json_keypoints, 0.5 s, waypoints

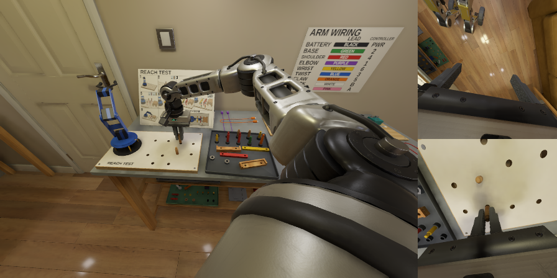R 522 -341 58, 0 0 -100, 78 62 0, 10. L 236 327 343, 0 0 -100, 0 100 0, 110. Base. Head -48 40. Camera 97 -64 454, 51 -57 -64, -75 -67 0
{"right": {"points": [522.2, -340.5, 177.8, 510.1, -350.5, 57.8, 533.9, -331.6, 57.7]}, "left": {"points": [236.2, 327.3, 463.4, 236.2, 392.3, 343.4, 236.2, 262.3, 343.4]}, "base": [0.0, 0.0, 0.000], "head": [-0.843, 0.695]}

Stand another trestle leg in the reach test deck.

{"right": {"points": [521.0, -341.2, 156.0, 513.4, -347.9, 36.0, 529.4, -335.2, 36.0]}, "base": [-0.3, -0.1, 0.000]}
